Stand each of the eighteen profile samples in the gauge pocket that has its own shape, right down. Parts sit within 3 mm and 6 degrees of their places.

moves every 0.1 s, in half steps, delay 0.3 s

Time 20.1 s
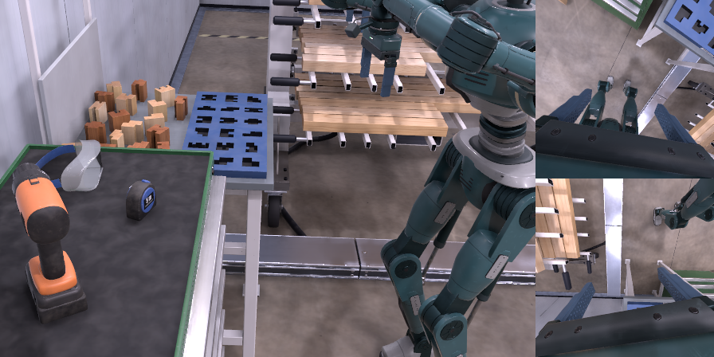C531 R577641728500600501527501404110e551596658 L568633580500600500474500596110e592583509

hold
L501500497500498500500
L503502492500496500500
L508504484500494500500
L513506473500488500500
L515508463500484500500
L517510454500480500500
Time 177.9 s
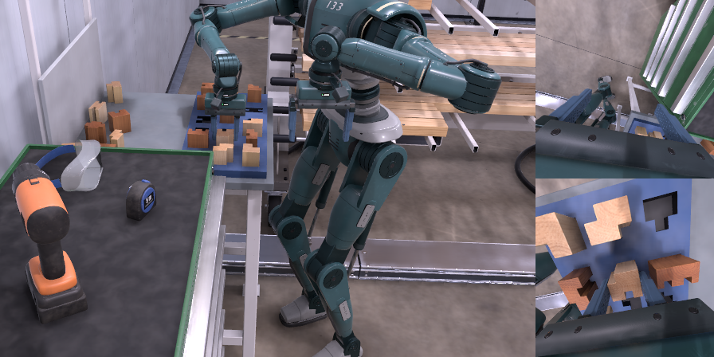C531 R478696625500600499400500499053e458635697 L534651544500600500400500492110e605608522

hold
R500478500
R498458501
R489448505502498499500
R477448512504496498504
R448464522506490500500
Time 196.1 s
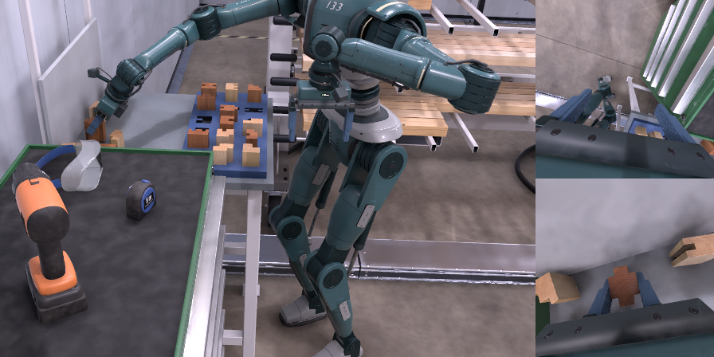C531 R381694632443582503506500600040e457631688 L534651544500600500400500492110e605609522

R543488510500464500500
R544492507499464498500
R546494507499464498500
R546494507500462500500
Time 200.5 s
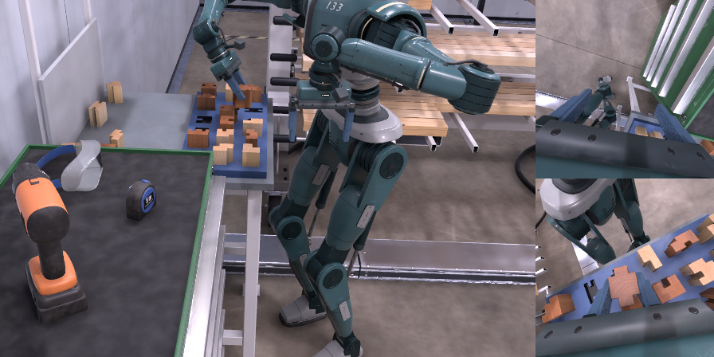C531 R491678664555582487477499403040e469620745 L534651544500600500400500492110e605609522

R514530507502488499500
R505544502500496500500
R500544500
R497534499
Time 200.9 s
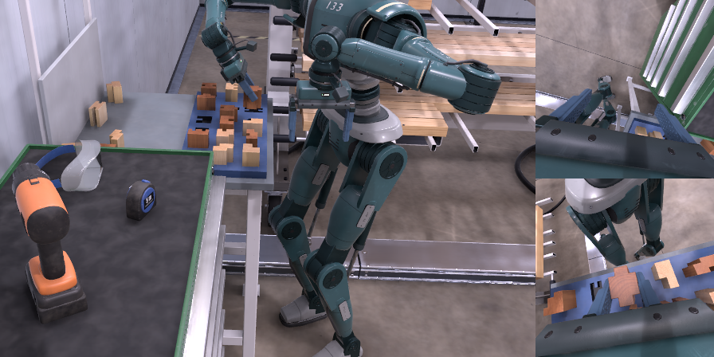C531 R498681667557582499498500400040e467621741 L534651544500600500400500492110e605609522

R498524501
R498518501
R500510500
hold
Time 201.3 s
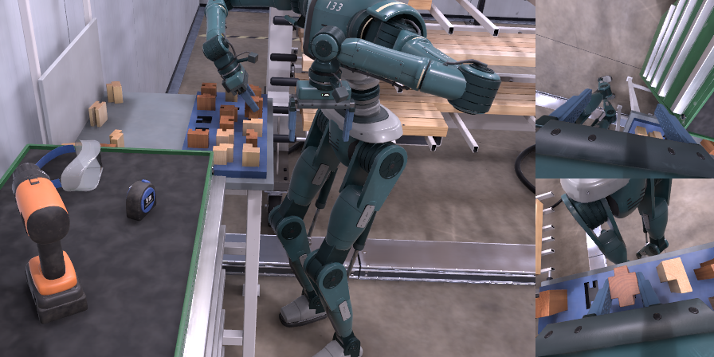C531 R499689667557582500500500400040e467625740 L534651544500600500400500492110e605609522

hold
hold
R498500501500498500500
R498502501
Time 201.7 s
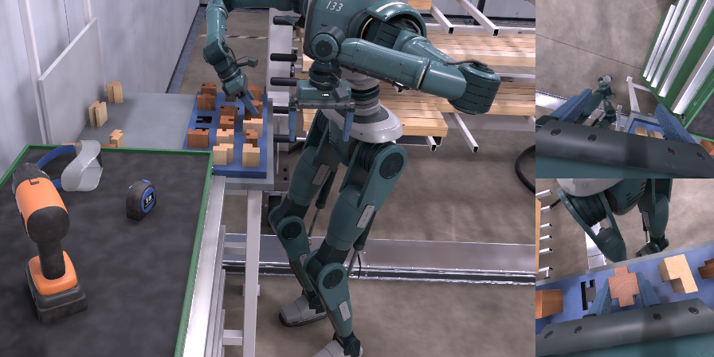C531 R499692667557582500500500400040e467626740 L534651544500600500400500492110e605609522

R500506500
R501508502
R500506500
R500502500
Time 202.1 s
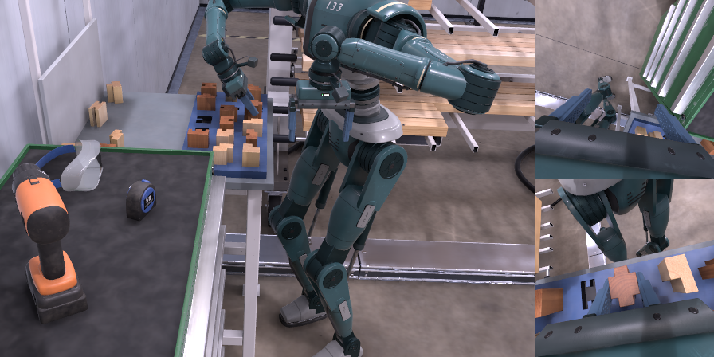C531 R498692667557582500500500400040e467626739 L534651544500600500400500492110e605609522

hold
hold
R500506500
R500510500501500497500
R502514499
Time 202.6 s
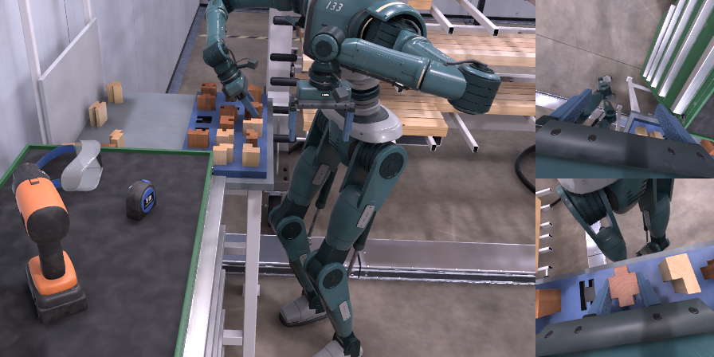C531 R499693667557582500500500400040e467627739 L534651544500600500400500492110e605609522

R502514499502500499500
R500510500
R500508500
hold
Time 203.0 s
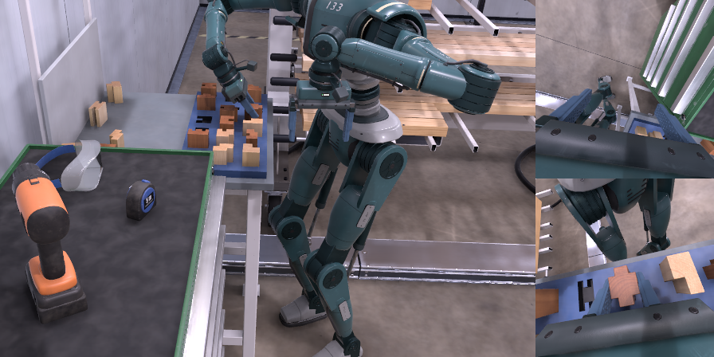C531 R499695667558582500500500400040e467628739 L534651544500600500400500492110e605609522

hold
R500504500500500500514
R500504500500500500512
hold
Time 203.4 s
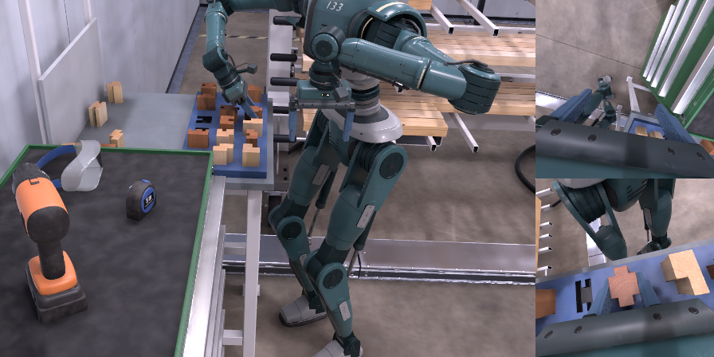C531 R499697667558582501501501400040e467629738 L534651544500600500400500492110e605609522

hold
hold
hold
R500480500
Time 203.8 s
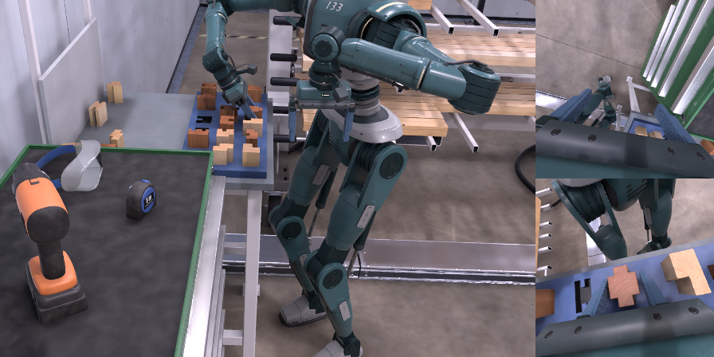C531 R499697667558582501501501400052e467629738 L534651544500600500400500492110e605609522

R500458500
R496442502
R486436508502500504503e502464514
R452452520501500513500
R417474530500500520504
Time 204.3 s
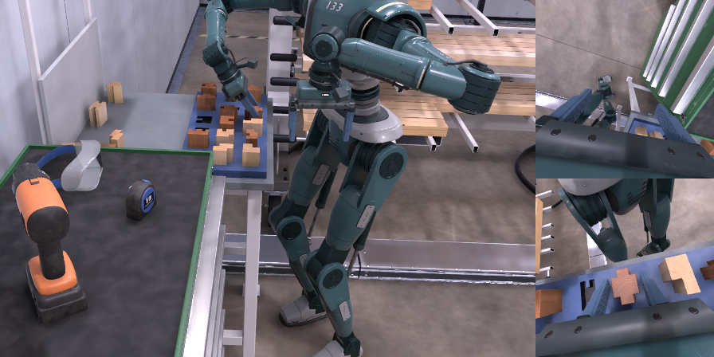C531 R499691667558582501501501400052e467627739 L534651544500600500400500492110e605609522

R403486537499500524500
R402490539500500526500
R398490536502500525500
R397490535502500525505
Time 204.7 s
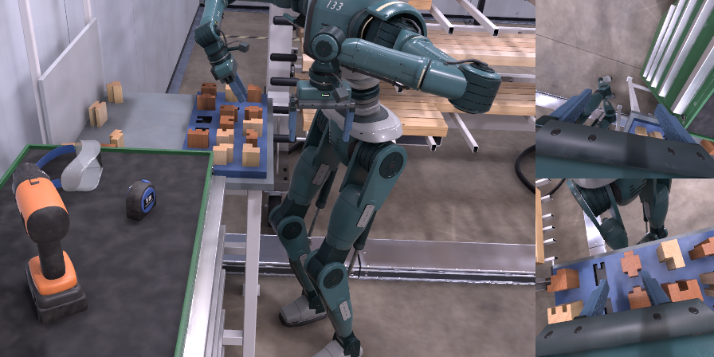C531 R486682672548588501500501400057e469620744 L534651544500600500400500492110e605608522

R398490536501500528500
R401492537501502528500
R400494536501502528500
R398492536501500528500
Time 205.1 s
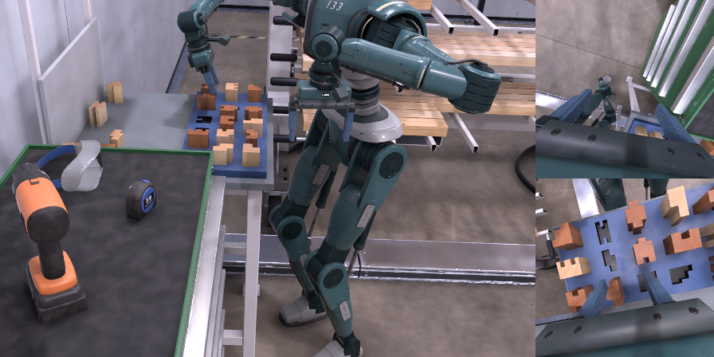C531 R463680680530595501500501400062e472616749 L534651544500600500400500492110e605608522

R400492536500500526500
R402492535500500526503e501492502
R401492537501500528500e501490502
R401490537501500528500e500494500
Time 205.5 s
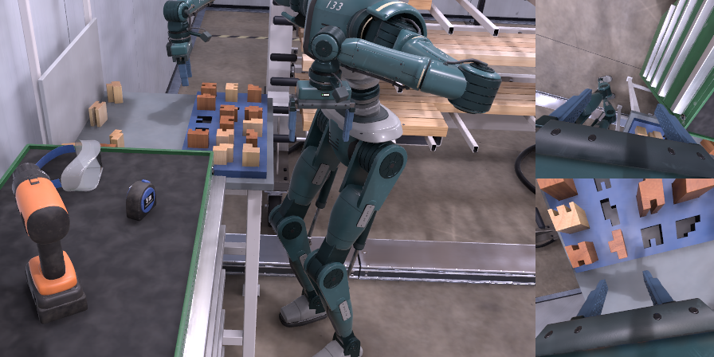C531 R441678688510600501499501400062e474615752 L534651544500600500400500492110e605608522

R404492536500502526500e496500495
R410494534501502523500e496500495
R419494530501500523500e496500495
R428494526500500522500
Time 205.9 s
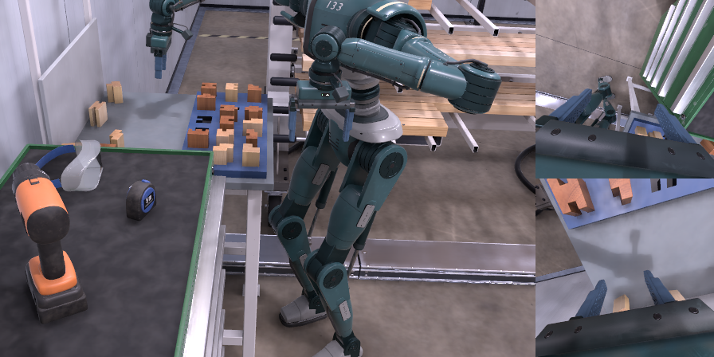C531 R418676697490599501498501400065e474613752 L534651544500600500400500492110e605608522

R438496524501500517500
R444500521500500515500
R453502518501500513500
R464504513502500510500
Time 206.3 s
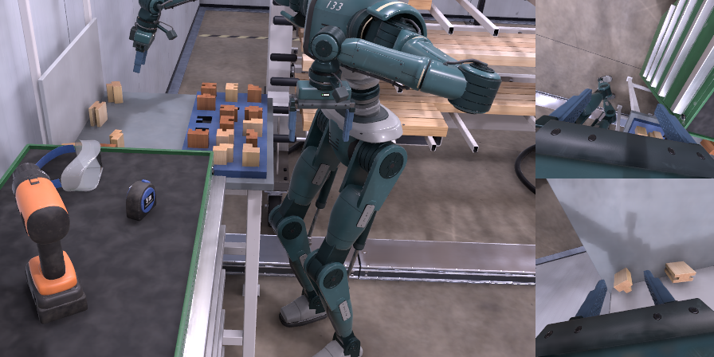C531 R401674703474597501498501400065e473613750 L534651544500600500400500492110e605608522

R481502506500500506500
hold
hold
hold
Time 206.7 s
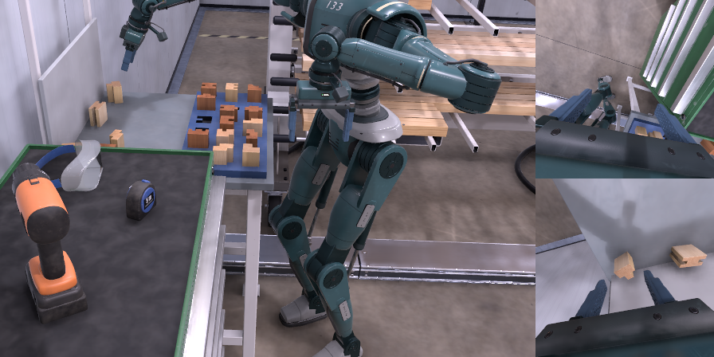C531 R392675707466594502498501400065e471614749 L534651544500600500400500492110e605608522

hold
R501500502
R502500506500502500500 B500501502
R502500510 B500501503
R503500512500502500500 B500501505
R504500516 B500501506
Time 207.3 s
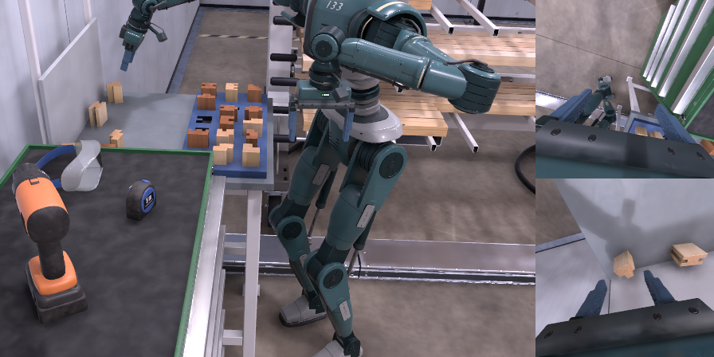C531 R392675707466594502498501400065e472614749 L534651544500600500400500492110e605608522

R506500519500502500500 B500501507
R506500524500504500500 B500501508
R506500526500504500500 B501501509
R507500527500504500500 B501502511
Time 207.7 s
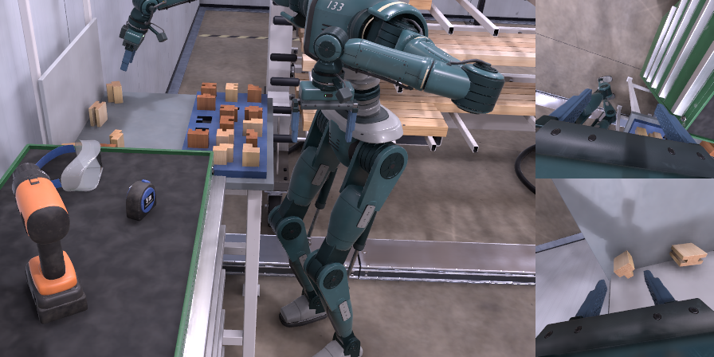C531 R392675707466594502498501400065e472614748 L536651543500600500400500490110e607608522

R509502531500506500500 B500502512
R510500535500506500500 B500502513
R511500541500506500500 B500502514
R511500541500506500500 B501502515
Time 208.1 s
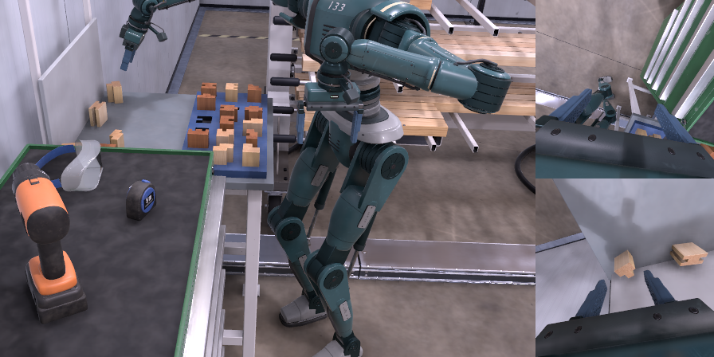C531 R392675707466594502498501400065e472614748 L539651541500600500401500488110e611608523

R512500543500506500500 B501502516
R512500545500506500500 B500503517
R514500548500506500500 B500503518
R515500550500508500500 B501503518
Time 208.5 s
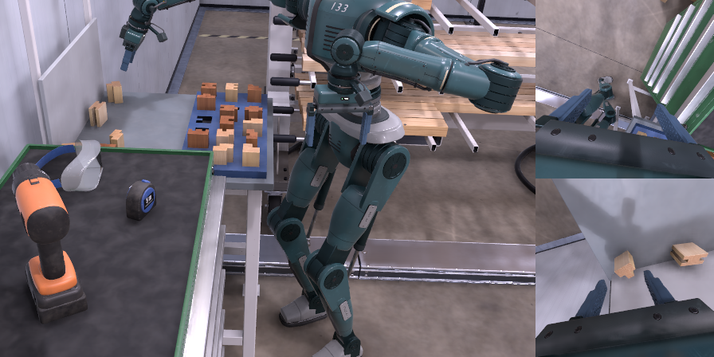C531 R392675707466594502497501400065e472613748 L544651539500600500401500483110e617608524

R514500553500508500500 B501503519
R514502555499508498500 B500503520
R516500558499508498500 B500503521
R517498560500508500500 B501503522
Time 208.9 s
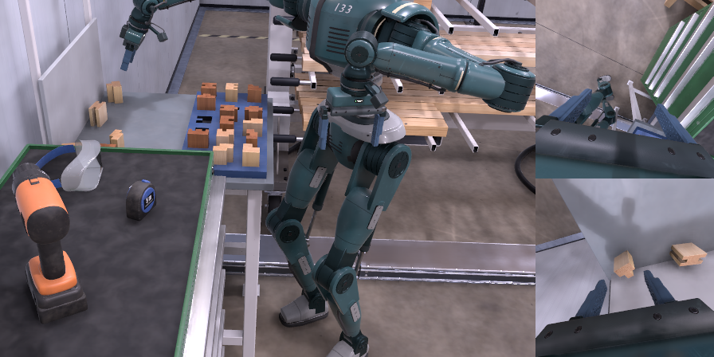C531 R392675707465594502497501400065e473612747 L551651537500600500402500478110e624608526

R516500558500510500500 B501504522
R516500558500510500500 B500504523
R517500562500510500500 B500504523
R519500566500510500500 B501503523
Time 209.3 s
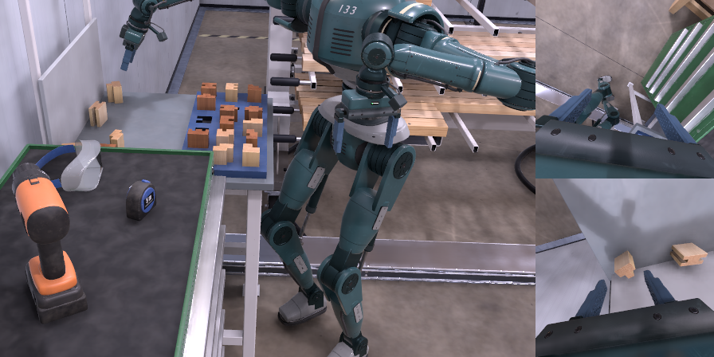C531 R392675707466594501498500400065e473611745 L559651535500600500404500472110e633608528

R517500567502508499500 B501503524
R516500565502508499500e532498525 B501504524
R518500564500510500500e532502525 B501504524
R518500564500510500500 B500504524
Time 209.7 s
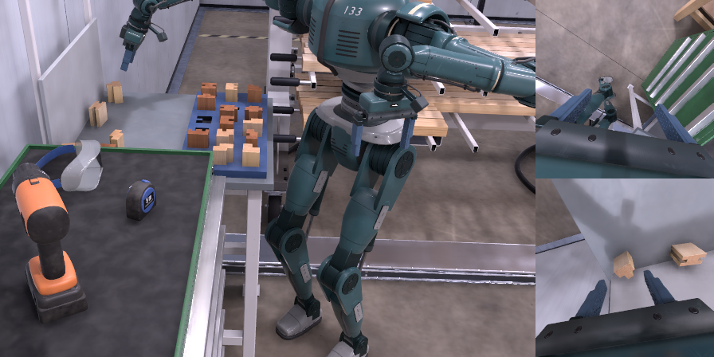C531 R392675707466594501497500400065e474610743 L568651533500600500406500465110e642608532

R517500567500510500500 B500504524
R520502568500510500500 B501504524
R518500564500510500500 B501504524
R517500562500510500500 B501504524
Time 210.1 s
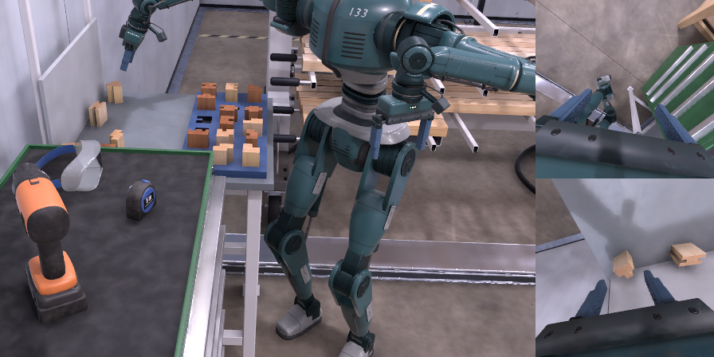C531 R392675706466594502498501400065e476609740 L577651532500600500409500458110e651608536

R516500565500510500500e533502521 B500503524
R516500565500508500500 B500503524
R516500563500508500500 B501504523
R517500562502510499500 B501504522
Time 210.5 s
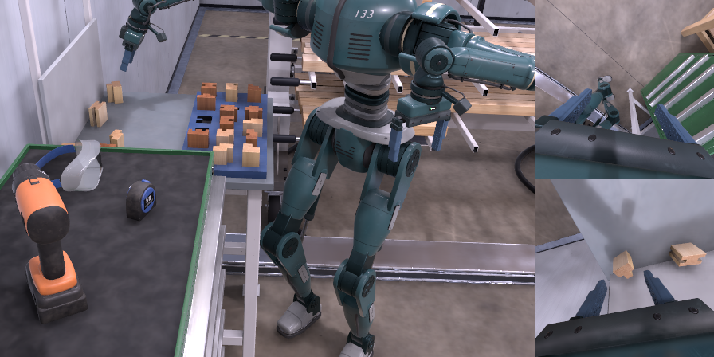C531 R392675706466594501497501400065e477607736 L587651531500600500413500451110e660608541

R516500558500510500500 B501503522
R516500558500508500500 B500503522
R516500558500508500500 B500503521
R514500555500508500500e528500514 B500503520
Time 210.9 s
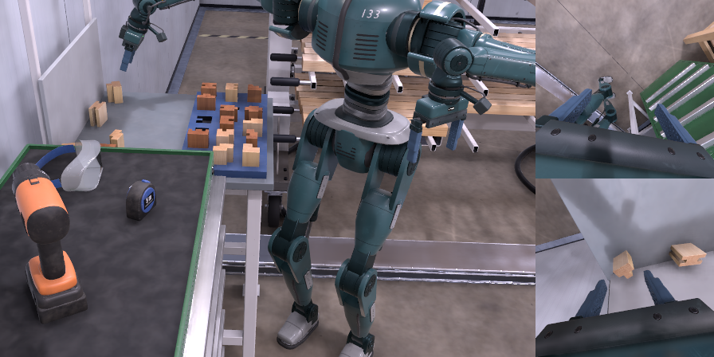C531 R392675706466594502498501400065e478607733 L596651531500600500416500445110e669608547

R513500551500508500500e525502513 B501503519
R512500549500508500500e523500512 B501503519
R514500548500506500500e523498512 B501503518
R512500545500506500500e520504511 B500503517
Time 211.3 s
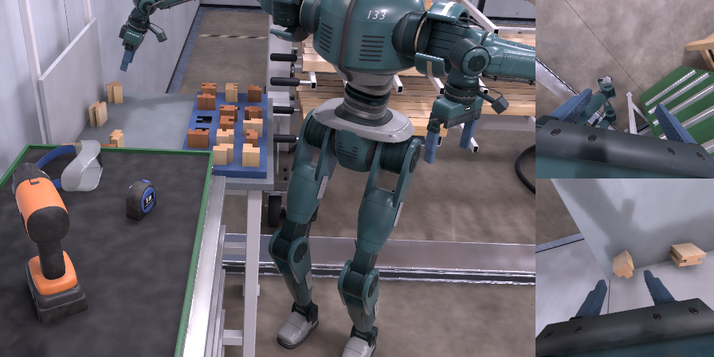C531 R392675706466594501498501400065e479606729 L604651533500600500420500440110e676609552

R512500543500506500500 B500503516
R511500541500506500500 B500502515
R509500537502506499500 B501502513
R508500534502506499500 B501502512
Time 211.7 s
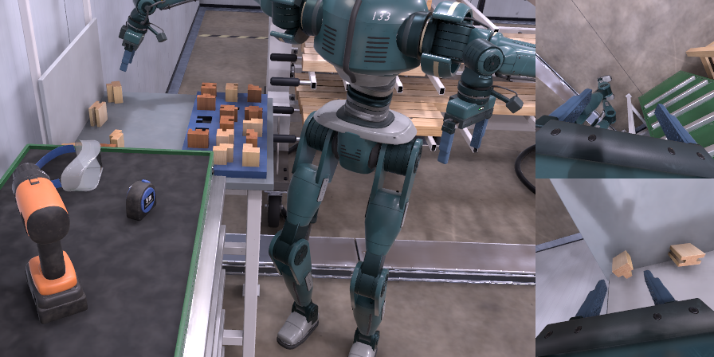C531 R392675706466594501498500400065e480606726 L611651533500600500424500435110e681608557

R509500531500504500500 B500502512
R507500527500504500500 B500502511
R506500526500504500500 B500501509
R505500522500504500500 B500501508
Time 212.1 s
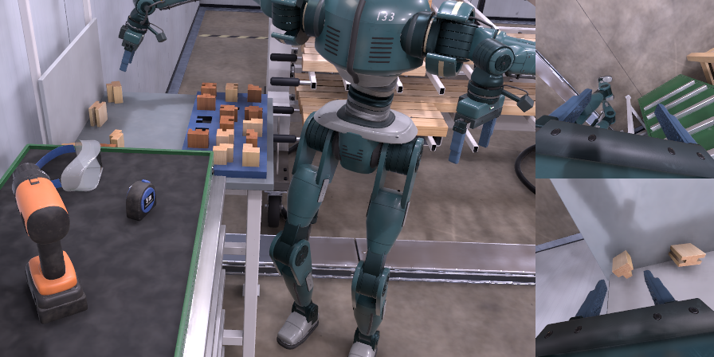C531 R391675706466594502498501400065e481606723 L616651534500600500427500432110e686608561

R503502518 B500501507
R504500516500502500500 B500501505
R505500511e506508504 B500501504
R501500508 B501500503
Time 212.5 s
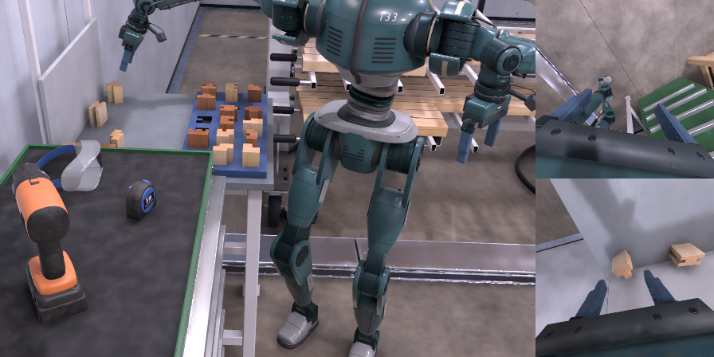C531 R391675706466594501498501400065e481606721 L620651535500600500429500430110e689608564

hold
hold
R500500500
hold
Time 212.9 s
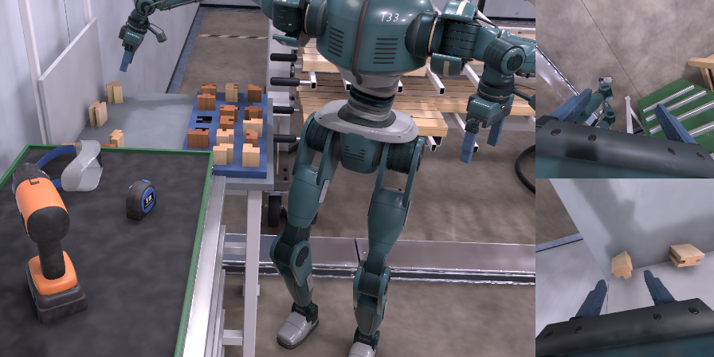C531 R391675706466594501498501400065e482607720 L622651536500600500430500429110e690609566

hold
hold
R497496482500498500497
R494490459500496500496
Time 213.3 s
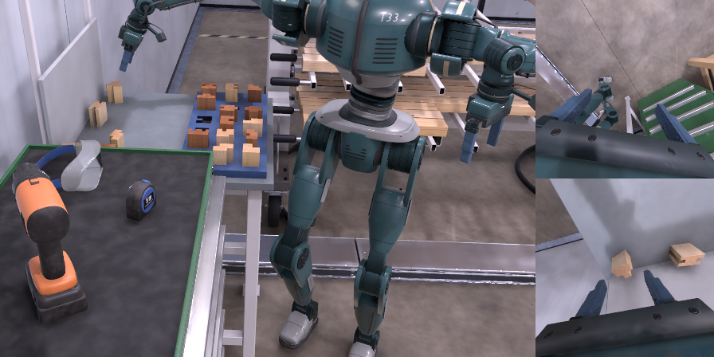C531 R391675706466594501498501400065e482607720 L622651536500600500430500429110e690609565

R491492438501496502500
R489496427501496502500
R485500413499494503500e468506481
R486504404499492503496
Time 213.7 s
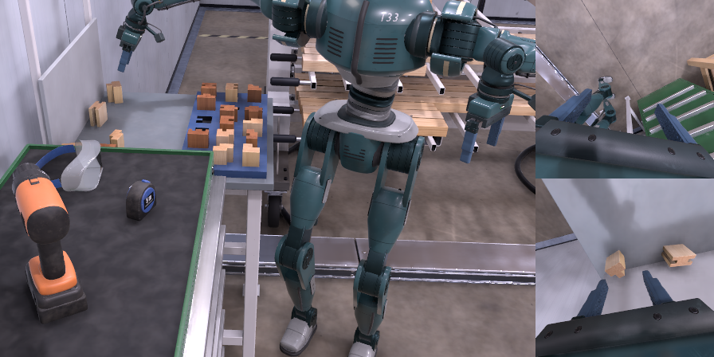C531 R390674700466594501500501400061e480606719 L622651536500600500430500429110e690609566

R484506400499492503500
R483506399501492502497
R485504398501492502500e453508461
R486506400499492503500e454510458
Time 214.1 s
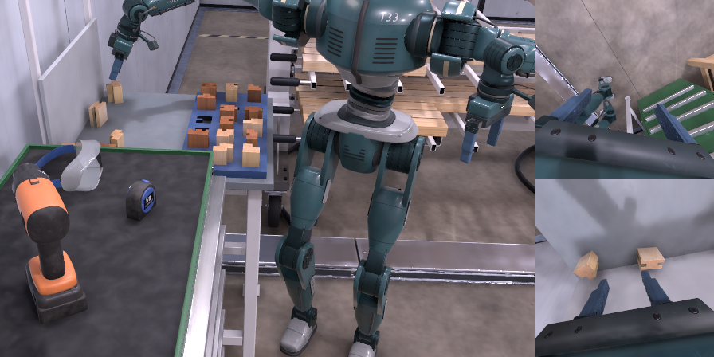C531 R387674680464593499505501400057e473606715 L622651536500600500430500429110e690608565

R482508401499492503500e455510454
R482512401499492503500e451512447
R481512399499492503500e455514445
R484510400499492503500
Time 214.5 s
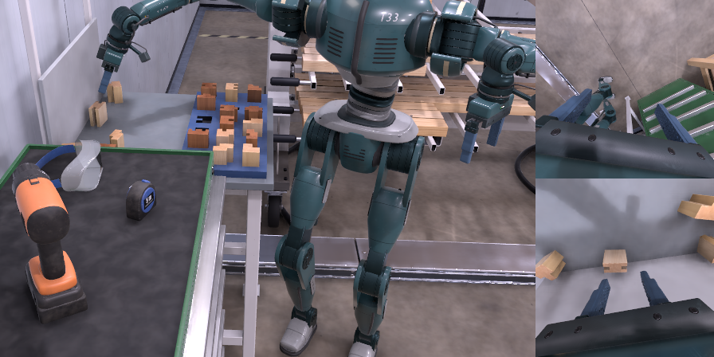C531 R384675657463593497511501401054e463607706 L622651536500600500430500429110e690608565

R486510400499492503500
R486512400499492503500
R487512403499492503500
R490510409499494503500
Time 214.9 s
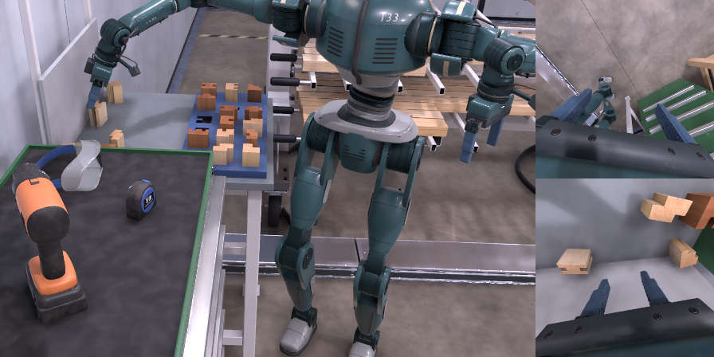C531 R380678635461592494517501401054e453609693 L622651536500600500430500429110e690609566

R490510420501494502500
R491512428501494502500
R491514437499494503500
R490514446
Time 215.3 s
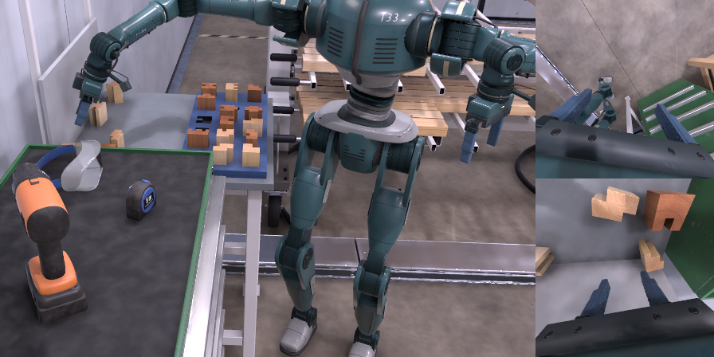C531 R378680614460591491522500403054e445612678 L622651536500600500430500429110e690609565

R492514460499498503500
R495518472
R496520486500498500500
R498516496
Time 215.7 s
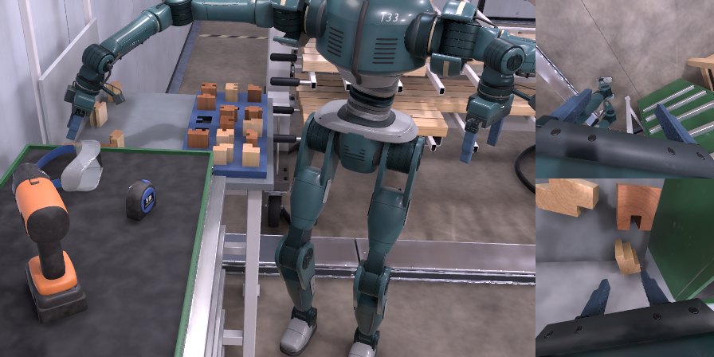C531 R376684600460591490526501403054e442615665 L622651536500600500430500429110e690609566

R500508500
hold
hold
hold
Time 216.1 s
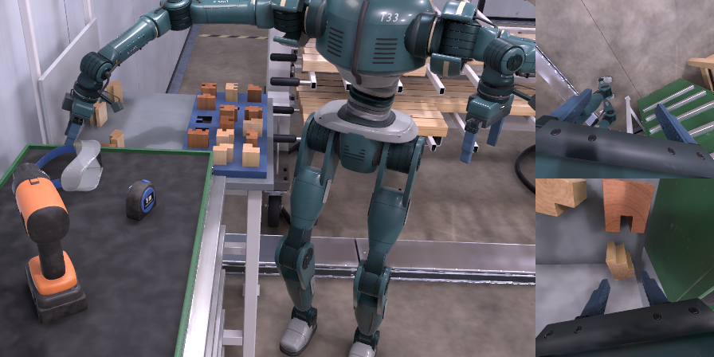C531 R375687598459591490527501404054e441617661 L622651536500600500430500429110e690609566

R496510500
R492520501500498500500
R492530501
R496532500
R500532500
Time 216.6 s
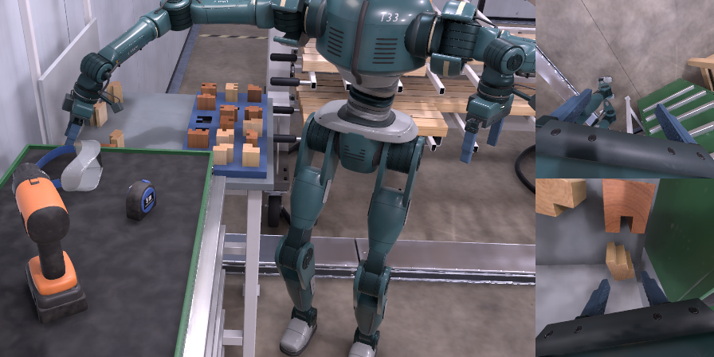C531 R375688598459591489527501404054e441617660 L622651536500600500430500429110e690609565

R500530500
R498524501e500502489
R500518500
hold
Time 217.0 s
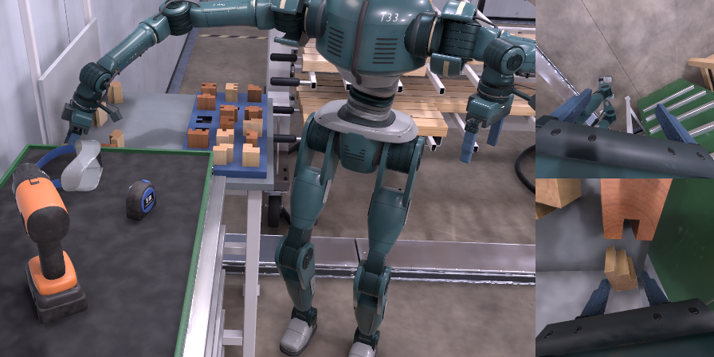C531 R374695598460591489528501404054e441619658 L622651536500600500430500429110e690609566

R501502502
R499500503500500500495
hold
R500500500
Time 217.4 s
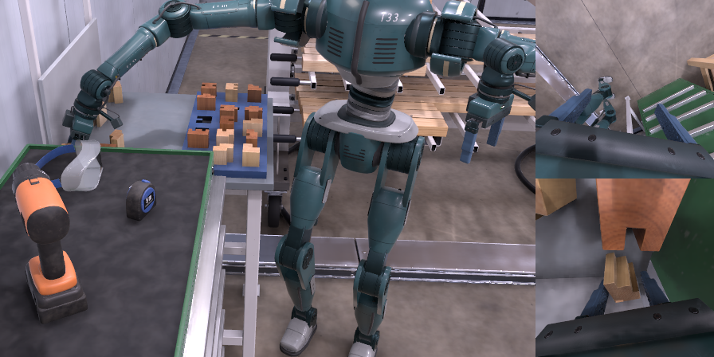C531 R374699598460591489528501404054e441620656 L622651536500600500430500429110e690609566

R500500500500500500495
hold
R500500500500500500495
hold
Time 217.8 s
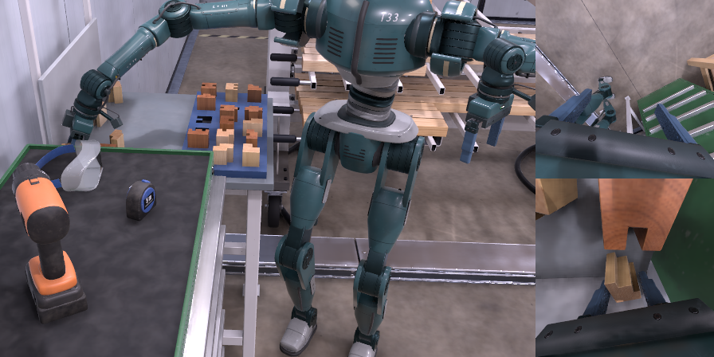C531 R374699598460591489528501404049e441620656 L622651536500600500430500429110e690609566

R500500500500500500495
hold
hold
hold
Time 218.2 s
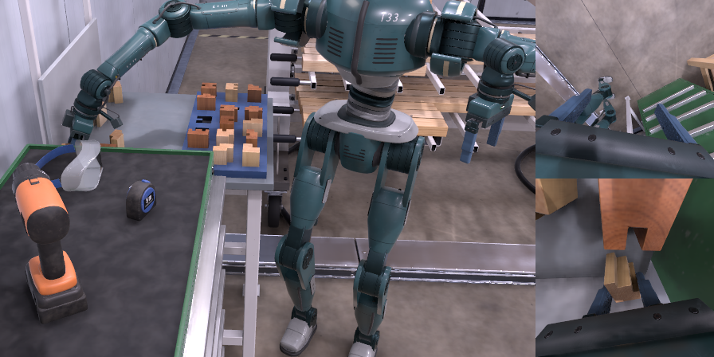C531 R374699598459591489528501404040e441620656 L622651536500600500430500429110e690609566

hold
R500480500
R499458498
R501440497
R504432500500502500500
R512434508500508500500
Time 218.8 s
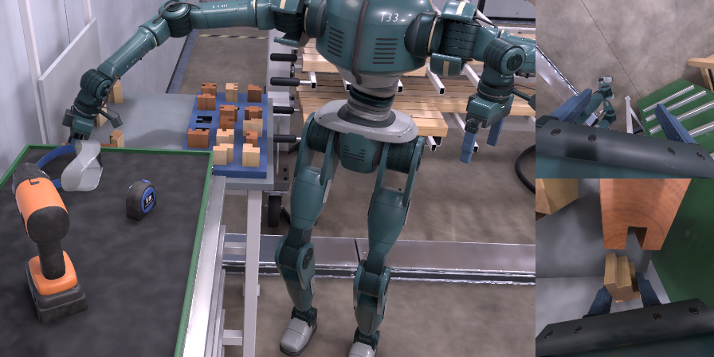C531 R374697598459591489528501404040e441619657 L622651536500600500430500429110e690609566

R522444517500514500500
R537464526500524500500
R548484532500532500500
R554496536500536500500
